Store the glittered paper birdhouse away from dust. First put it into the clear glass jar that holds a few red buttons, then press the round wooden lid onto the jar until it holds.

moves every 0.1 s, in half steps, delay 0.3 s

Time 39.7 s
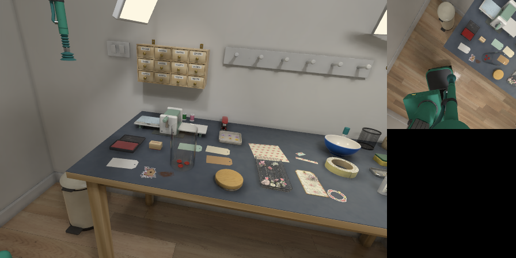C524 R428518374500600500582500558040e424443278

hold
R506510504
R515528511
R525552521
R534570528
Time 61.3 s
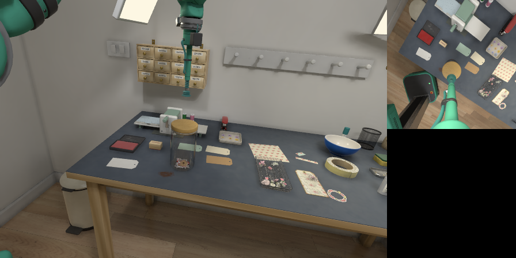C524 R497547423500600500582500558040e456477336

hold
hold
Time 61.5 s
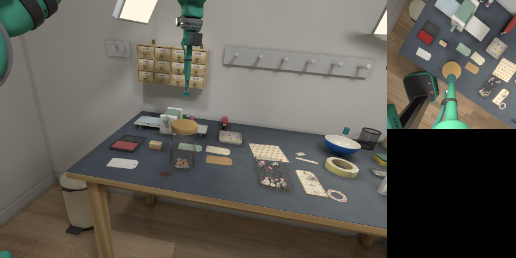C524 R497547423500600500582500558040e456477336

hold
hold
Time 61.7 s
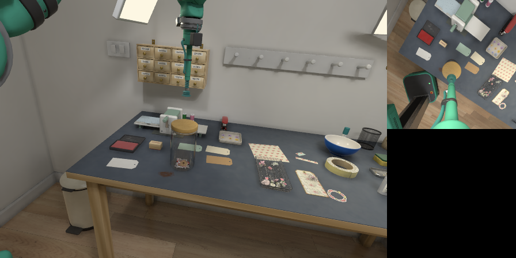C524 R497547423500600500582500558040e456477336

done
